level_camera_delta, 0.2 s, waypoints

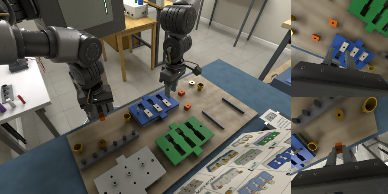R -175 480 386, 0 100 0, -95 0 -32, 19. L 103 455 487, 0 100 0, -66 -1 -75, 35. Camera 554, 0 71 71, 100 1 0

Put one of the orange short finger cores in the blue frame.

R558493529501488500481 L523502522500453500500
